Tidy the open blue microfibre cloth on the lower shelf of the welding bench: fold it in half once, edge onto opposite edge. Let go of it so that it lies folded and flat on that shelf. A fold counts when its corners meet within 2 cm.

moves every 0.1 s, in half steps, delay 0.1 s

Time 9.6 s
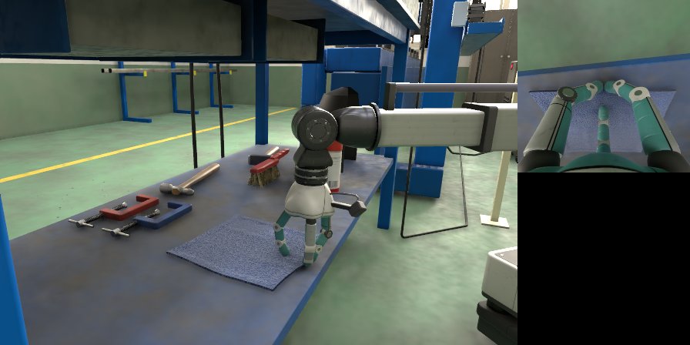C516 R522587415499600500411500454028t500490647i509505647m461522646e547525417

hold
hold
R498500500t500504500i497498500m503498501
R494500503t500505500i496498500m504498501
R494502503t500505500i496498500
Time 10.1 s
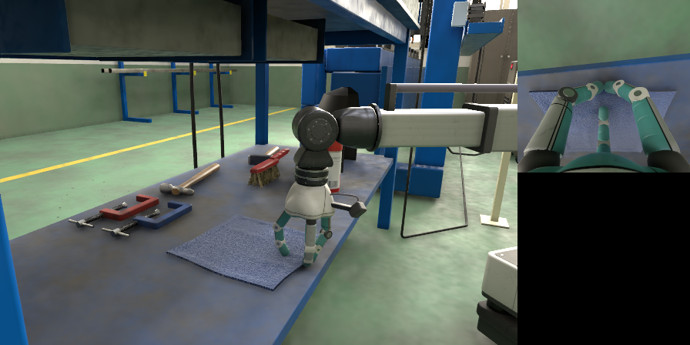C516 R522587415499600501411499454025t500492647i508504647m461522646e547526416

R494502503t500506500i495497500m504498501
R494502503t500506500m504498501
R493502505t500506499i495496499
R491504505i494496499m504497500
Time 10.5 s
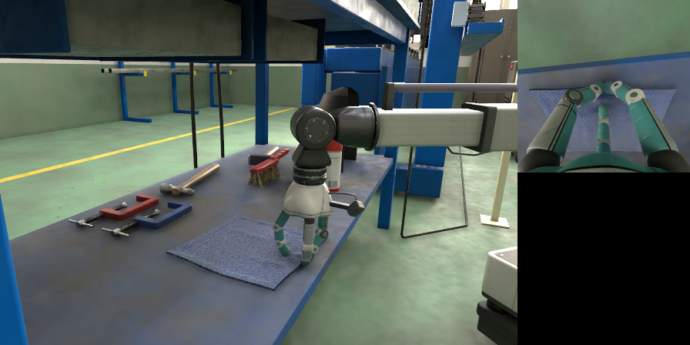C516 R521587415499600500411500454020t500495648i506504648m465521647e546526417

R489504506m504497500
R487504506m505497500
R485504508500500500500
R485504508m505498500
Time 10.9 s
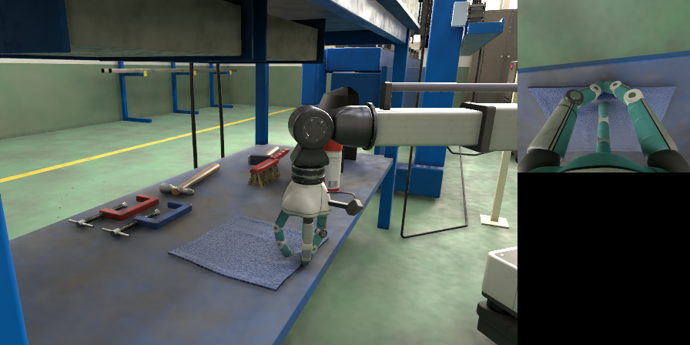C516 R521587415500600500412500453017t500494649i506503649m468518647e545526417

R485504508m505498500
R487504508m504498500
R485504510m504498500
R485504510m504498501
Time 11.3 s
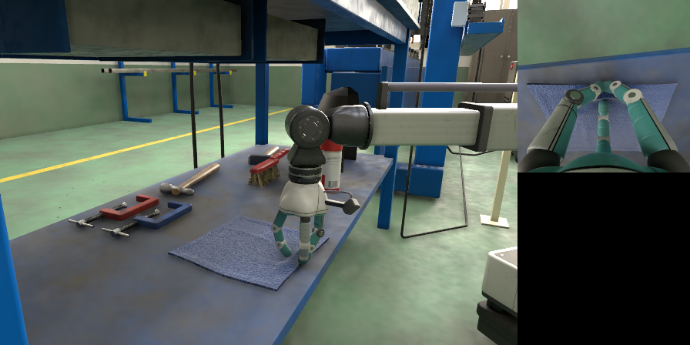C516 R520587416501600499412500453013t500494649i506503649m473515646e544526418

R485504510m504498501
R485504510m504498501
R485504510m505497500
R487504510m505497500
